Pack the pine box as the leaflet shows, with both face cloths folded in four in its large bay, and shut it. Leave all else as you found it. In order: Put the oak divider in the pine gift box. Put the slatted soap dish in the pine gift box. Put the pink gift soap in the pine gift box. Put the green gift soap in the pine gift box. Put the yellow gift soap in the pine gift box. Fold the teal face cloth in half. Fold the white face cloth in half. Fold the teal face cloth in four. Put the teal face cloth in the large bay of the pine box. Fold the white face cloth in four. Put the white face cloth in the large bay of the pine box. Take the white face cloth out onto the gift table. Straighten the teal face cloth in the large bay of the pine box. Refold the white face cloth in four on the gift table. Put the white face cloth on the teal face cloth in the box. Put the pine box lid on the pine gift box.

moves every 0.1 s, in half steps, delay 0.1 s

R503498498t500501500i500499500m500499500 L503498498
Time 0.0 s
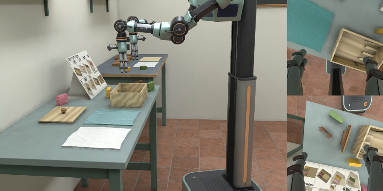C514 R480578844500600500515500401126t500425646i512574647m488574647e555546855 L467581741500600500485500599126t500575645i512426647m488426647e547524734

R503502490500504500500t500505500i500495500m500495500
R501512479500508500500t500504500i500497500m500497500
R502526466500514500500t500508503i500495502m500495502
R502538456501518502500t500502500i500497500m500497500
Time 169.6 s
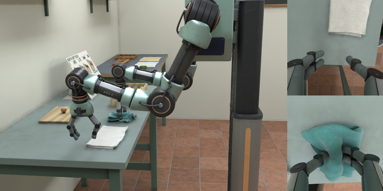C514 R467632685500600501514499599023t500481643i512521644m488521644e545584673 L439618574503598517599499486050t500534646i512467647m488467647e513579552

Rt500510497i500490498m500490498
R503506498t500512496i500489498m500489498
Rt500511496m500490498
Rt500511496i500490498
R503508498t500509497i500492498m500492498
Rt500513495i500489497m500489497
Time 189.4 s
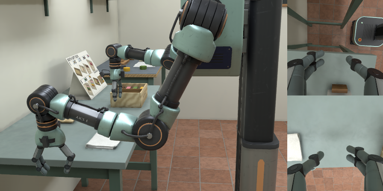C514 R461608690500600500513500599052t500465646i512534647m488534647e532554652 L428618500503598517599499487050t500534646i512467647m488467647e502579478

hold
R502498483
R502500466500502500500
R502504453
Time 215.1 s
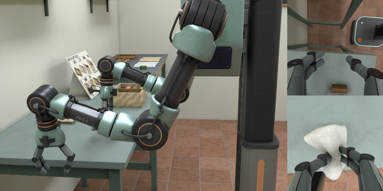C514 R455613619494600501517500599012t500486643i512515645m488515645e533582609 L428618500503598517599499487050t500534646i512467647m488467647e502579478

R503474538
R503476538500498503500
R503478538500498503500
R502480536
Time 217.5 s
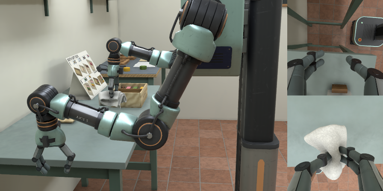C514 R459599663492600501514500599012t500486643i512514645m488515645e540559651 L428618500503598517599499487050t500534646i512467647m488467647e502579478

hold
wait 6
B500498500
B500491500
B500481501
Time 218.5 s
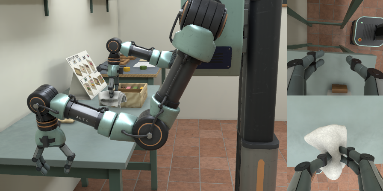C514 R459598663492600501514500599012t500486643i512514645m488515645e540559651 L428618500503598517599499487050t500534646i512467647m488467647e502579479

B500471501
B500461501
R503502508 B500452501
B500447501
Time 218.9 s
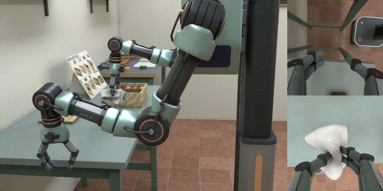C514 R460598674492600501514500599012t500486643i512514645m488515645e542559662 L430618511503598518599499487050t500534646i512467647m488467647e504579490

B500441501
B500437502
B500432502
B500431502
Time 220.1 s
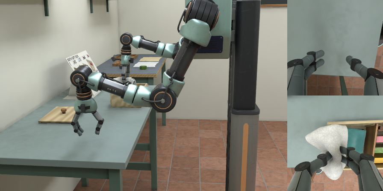C514 R469599751492600500512501599012t500486644i512514645m488514645e551559739 L441617587503599517599499488050t500534646i512467647m488467647e516579566

B500484500
hold
hold
hold
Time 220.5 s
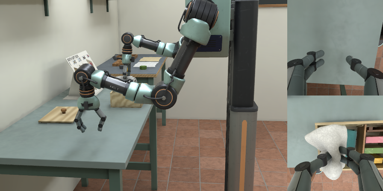C514 R470599758492600500512501599012t500486644i512514645m488514645e552559747 L442617595503599517599499488050t500534646i512467647m488467647e517579574

hold
hold
hold
hold
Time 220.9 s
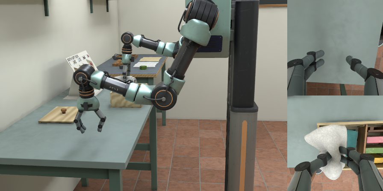C514 R470598757492600501512500599012t500486644i512514645m488514645e552559746 L442618594503598517599499488050t500534646i512467647m488467647e517579574

hold
hold
hold
hold
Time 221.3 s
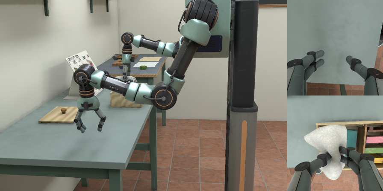C514 R470598758492600501512500599012t500486644i512514645m488514645e552559747 L442618594503598517599499488050t500534646i512467647m488467647e517579574

R504500505
R504502512
R506504518500502497500
R507506520
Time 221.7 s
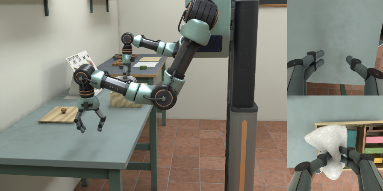C514 R470599759492600501512500599012t500486644i512514645m488514645e552559747 L442618594503598517599499488050t500534646i512467647m488467647e517579574

R509510521500502497500
R509512521
R506516518500500497500
R505518514501500494500
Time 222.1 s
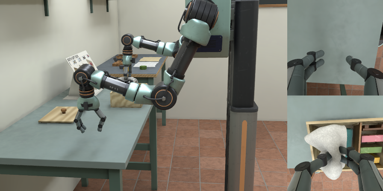C514 R472602764494600501514500599012t500486644i512514645m488514645e552558748 L442618594503598517599499488050t500534646i512467647m488467647e517579574

R506522508501500494500
R506524505501500494500
R504526505501500494500
R502526503
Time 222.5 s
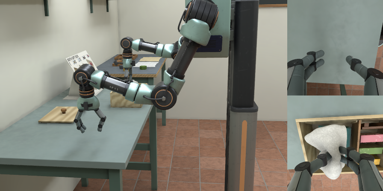C514 R473607767498600501514499599012t500486644i512514645m488515645e550559746 L442618594503598517599499488050t500534646i512467647m488467647e517579574

R503526500
R505526496500500500500
R504526495
R502526496
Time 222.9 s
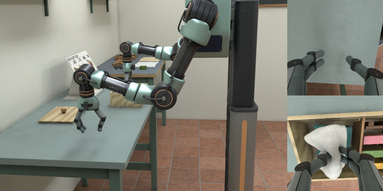C514 R473613767500600501514499599012t500486644i512514645m488515645e549562744 L442618594503598517599499488050t500534646i512467647m488467647e517579574

R502526499
R500524500500500500500
R501522492
R502520486
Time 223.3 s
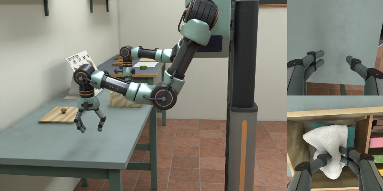C514 R473620767500600500514500599012t500486643i512514645m488515645e548563741 L442618594503598517599499488050t500534646i512467647m488467647e517579574

R502518486
R502512489
hold
hold
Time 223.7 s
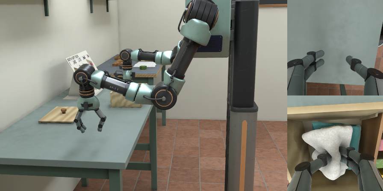C514 R473624765500600501514499599011t500486643i512514645m488515645e548565739 L442617594503598517599499488050t500534646i512467647m488467647e517579574

Rt500516493
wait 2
Rt500512495i500490497m500490497
Rt500508497i500493498m500493498
Rt500507497i500494498m500493498
Rt500502499i500498499m500497499
Rt500496501i500503501m500502500
Rt500494501i500505501m500505500
Rt500494501m500504500
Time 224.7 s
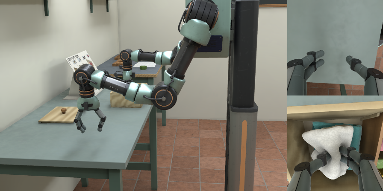C514 R473624765500600501514499599016t500484644i512516646m488516646e548565739 L442618594503598517599499488050t500534646i512467647m488467647e517579574

Rt500495501i500503501m500503501
Rt500493501i500506501m500506501
Rt500493501m500506501
Ri500505500m500506500
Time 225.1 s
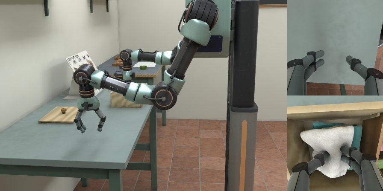C514 R473624765500600501514499599026t500478645i512521647m488521646e548565739 L442618594503598517599499488050t500534646i512467647m488467647e517579574

Ri500504500m500504500
Rt500495501i500506500m500506500
Rt500495500
R502502499t500492500i500508500m500507500
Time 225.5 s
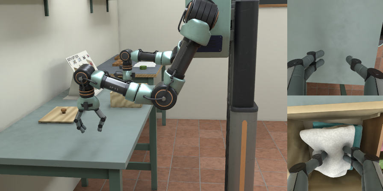C514 R473624765500600501514499599037t500473646i512526647m488526647e548565739 L442618594503598517599499488050t500534646i512467647m488467647e517579574

Rm500506500
R502498499t500492500i500508500m500508500
hold
R502500499t500493500i500508500m500508500
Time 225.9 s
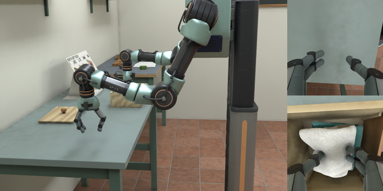C514 R473624765500600500514500599051t500465646i512533647m488533647e548566739 L442618594503598517599499488050t500534646i512467647m488467647e517579574

hold
Rt500494499i500508499m500507499
Rt500500499
R502500499t500499500i500508500m500507500
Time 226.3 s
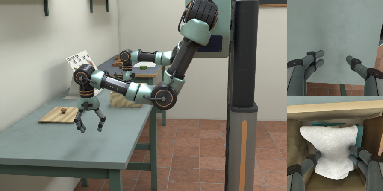C514 R473624765500600500514500599065t500458645i512540646m488540646e548566739 L442618594503598517599499488050t500534646i512467647m488467647e517579574

Rt500501500i500504500m500501500
R503500498i500498501m500498501
Rt500503500
R502500499t500509499i500492500m500494500
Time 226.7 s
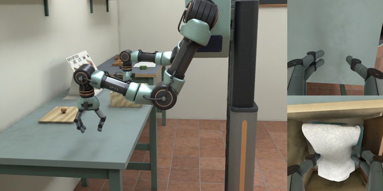C514 R473625765500600500514500599070t500458645i512546646m488544646e548566739 L442618594503598517599499488050t500534646i512467647m488467647e517579574

Rt500514499i500489500m500490500
Rt500510499i500491499m500492499
Ri500493500m500493500
Rt500503500i500495500m500495500
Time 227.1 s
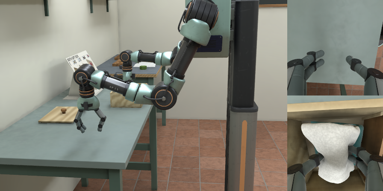C514 R473625765500600500514500599051t500469644i512537646m488536646e548566739 L442618594503598517599499488050t500534646i512467647m488467647e517579574

Rt500501500i500497500m500497500
Rt500501501
hold
Rt500500501i500499500m500499500
Rt500496500i500502500m500502500
R502496496t500490500i500506500m500507500
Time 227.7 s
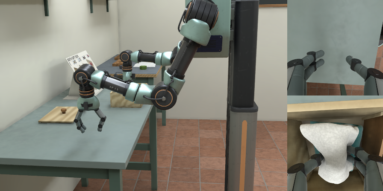C514 R473625765500600500514500599046t500470645i512533646m488533646e548566739 L442618594503598517599499488050t500534646i512467647m488467647e517579574

Rt500488500i500508500m500508500
Ri500507500m500508500
Ri500506500m500506500
hold
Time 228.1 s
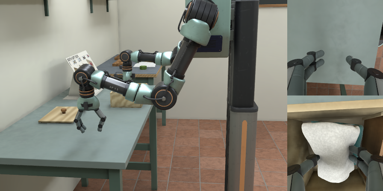C514 R473625764500600500514500599065t500459645i512541646m488541646e548566739 L442618594503598517599499488050t500534646i512467647m488467647e517579574

Rm500501500
R502498499t500499500i500502500
Ri500500501
Rt500499500
R502496496t500499500i500499500
Rt500498500
hold
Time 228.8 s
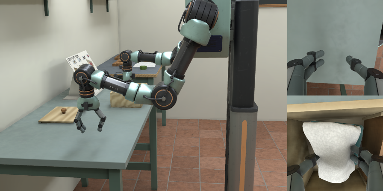C514 R473625764500600500514500599069t500457645i512543647m488543646e548566739 L442618594503598517599499488050t500534646i512467647m488467647e517579574

R502496499i500501500m500501500
hold
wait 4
R502490499
R502480499
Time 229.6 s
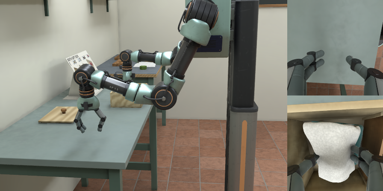C514 R473625764500600500514500599071t500455645i512544647m488543646e548566739 L442618594503598517599499488050t500534646i512467647m488467647e517579574

R502470496
R501464494
R502464496
R500464497
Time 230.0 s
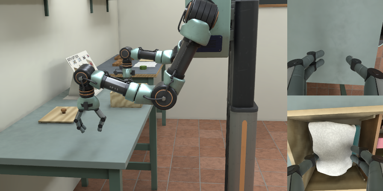C514 R472619764500600500514500599071t500455645i512544647m488544646e549565740 L442618594503598517599499488050t500534646i512467647m488467647e517579574

R500464497
R500462497t500501500i500499500m500499500
R503468498
R504476499
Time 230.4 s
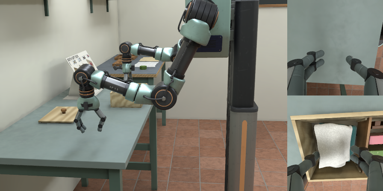C514 R472612764500600501514500599071t500455645i512544647m488544646e549562743 L442618594503598517599499488050t500534646i512467647m488467647e517579574

R504488499
hold
hold
hold
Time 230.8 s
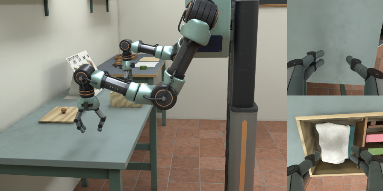C514 R473609764500600500514500599070t500456645i512543647m488543646e549561744 L442618594503598517599499488050t500534646i512467647m488467647e517579574

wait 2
Ri500499500
R502500499497500500500
R502502499494500499500t500502500i500498500m500498500
R501506502493500500500t500503500i500498500m500497500
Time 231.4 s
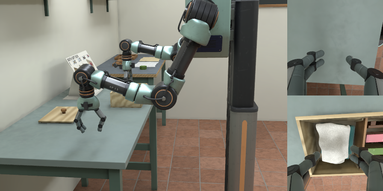C514 R473609764500600500514500599070t500456645i512543647m488543646e549561744 L442618594503598517599499488050t500534646i512467647m488467647e517579574

R501508502491500502500t500501500i500499500m500499500
R501506502492500503500t500504500i500497500m500497500
R503506500494500502500t500502500
R504508502493500500500t500506500i500496500m500496500
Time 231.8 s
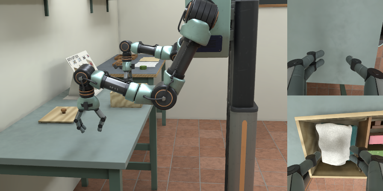C514 R472611764499600494514506599066t500458645i512541647m488541646e549561744 L442618594503598517599499488050t500534646i512467647m488467647e517579574

R504508502491500502500t500501500i500499500m500499500
R502508503494500502500t500502500i500498500m500498500
R504508502496500501500t500499500i500499500m500499500
R504508502496500501500
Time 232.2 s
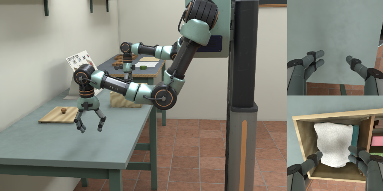C514 R473614765499599488514512598060t500462645i512538647m488538646e548560745 L442618594503598517599499488050t500534646i512467647m488467647e517579574

R504508502494500502500
R503508500496500501500
R503508500497500500500
R502508499496500501500
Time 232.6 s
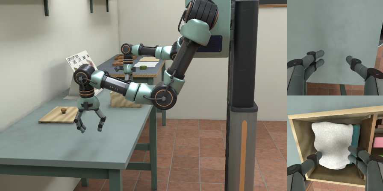C514 R473616766498599484514516598059t500461645i512538647m488538646e548560745 L442618594503598517599499488050t500534646i512467647m488467647e517579574

R503508500
R503510500498500501500
R501510502497500500500
R500508500
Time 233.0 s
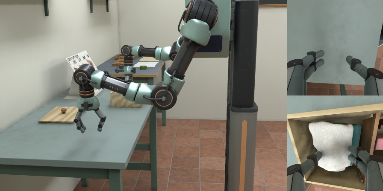C514 R473619766498598482514518597059t500461645i512538647m488538646e547560745 L442618594503598517599499488050t500534646i512467647m488467647e517579574

R500508500498500501500
R502508499
R503508500
R503508500
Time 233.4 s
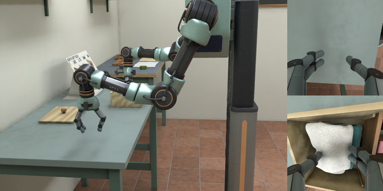C514 R473621767497598480514520597060t500461645i512538647m488538646e546560744 L442618594503598517599499488050t500534646i512467647m488467647e517579574

R501508502498500501500
R501508502
R502504499500500500500
hold
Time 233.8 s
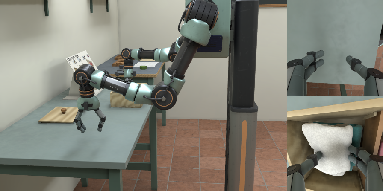C514 R473623767497598479514521597060t500461645i512538647m488538646e545560743 L442618594503598517599499488050t500534646i512467647m488467647e517579574

hold
R503498498503500500500t500502500i500498500m500499500
R503500498504500499500t500505500i500497500m500497500
R502500499506500498500t500513498i500490499m500490499
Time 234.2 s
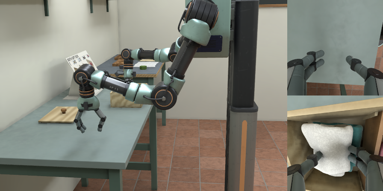C514 R473624767497598480514520597059t500461645i512537647m488537646e546561743 L442618594503598517599499488050t500534646i512467647m488467647e517579574

R500500497506500501500t500521495i500484497m500484497
R500500497506500501500t500523494i500482496m500482497
R502500499504500499500t500519495i500483497m500484497
R503500500t500513497i500487498m500487498
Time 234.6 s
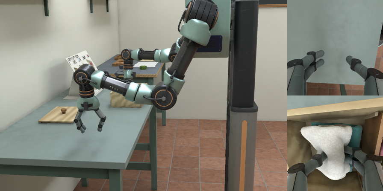C514 R473624767498599484514516598029t500478642i512524645m488524644e546561743 L442618594503598517599499488050t500534646i512467647m488467647e517579574

R503500500503500500500t500509498
R503500500504500499500t500507499i500493499m500493499
Rt500508498i500493499m500493499
R502500499503500500500t500510497i500492498m500492498
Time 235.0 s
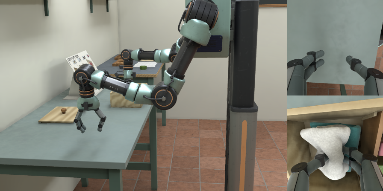C514 R473624768498599486514514598021t500481643i512519645m488519645e546562742 L442618594503598517599499488050t500534646i512467647m488467647e517579574

Rt500512496i500490497m500490497
R502502499503500500500t500516494i500487496m500487496
Rt500516494i500486496m500486496
R502502499t500516494
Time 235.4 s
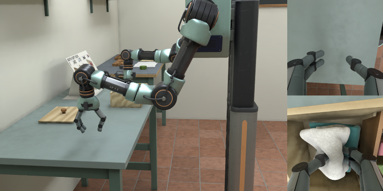C514 R473625768498599488514512598019t500482643i512518645m488518645e546562742 L442618594503598517599499488050t500534646i512467647m488467647e517579574

Rt500516494
Rt500517493i500486495m500486495
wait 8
R503494500
R503488500
R502482499502502499500
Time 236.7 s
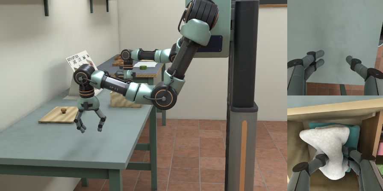C514 R473624768498599488514512598018t500483643i512517646m488517645e547562742 L442618594503598517599499488050t500534646i512467647m488467647e517579574

R503476498
R502472496
R501472494
R498472491
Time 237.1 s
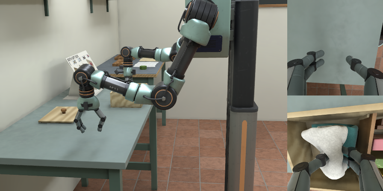C514 R473620768499599489515511598017t500483643i512517646m488517645e547561743 L442618594503598517599499488050t500534646i512467647m488467647e517579574

R499472488
R500474487
R502476486
R501476484
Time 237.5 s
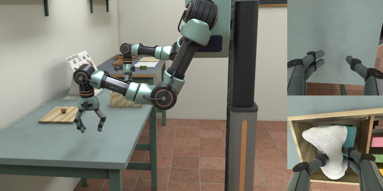C514 R473615766499599489515511598017t500483643i512517646m488517645e548560744 L442618594503598517599499488050t500534646i512467647m488467647e517579574

R501478482
R501480482
R501482482
R501486484
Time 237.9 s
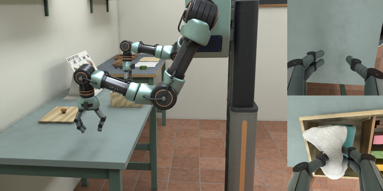C514 R472610762498599489515511598017t500483643i512517646m488517645e549560745 L442618594503598517599499488050t500534646i512467647m488467647e517579574

R499492488
hold
R502496496
Rt500517493
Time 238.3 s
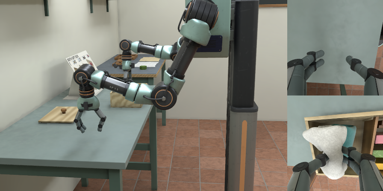C514 R472609761499599489515511598017t500483643i512517646m488517645e549560745 L442618594503598517599499488050t500534646i512467647m488467647e517579574

hold
hold
Ri500486495
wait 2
R501498502m500486495
R502498506
R504496512503500500500
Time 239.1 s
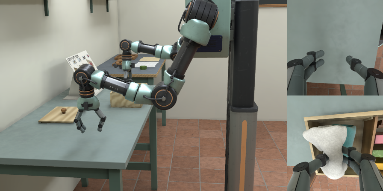C514 R472609761499599489515511598017t500483643i512517646m488517646e549560745 L442618594503598517599499488050t500534646i512467647m488467647e517579574

R504494515504498499500
R505496516504498499500
R503498518504500499500
R505496519506500501500
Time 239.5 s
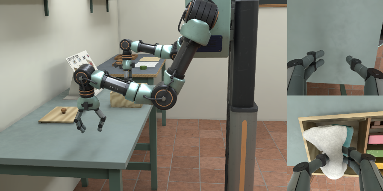C514 R473609765499600491514509599017t500483643i512517646m488517646e548559745 L442618594503598517599499488050t500534646i512467647m488467647e517579574

R503496518506500501500t500517493
R506498518507500500500
R505498516507500500500m500485495
R507500515506500498500
